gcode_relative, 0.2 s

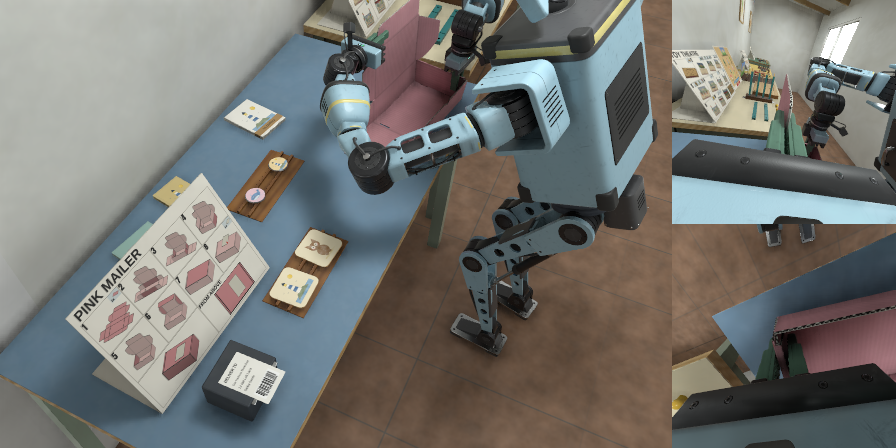R 362 -122 847, 0 1 -100, -2 100 1, 12. L 511 85 1077, 1 -100 -1, -100 -1 3, 3. Base. Camera -253 1346 2041, 38 -52 -77, -81 -59 0

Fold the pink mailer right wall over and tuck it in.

T1 G91 G1 X0.0 Y0.0 Z0.0 A0.0 B0.0 C0.0 S9.5
T2 G91 G1 X0.0 Y-0.2 Z0.9 A-0.2 B0.0 C0.1 S4.7
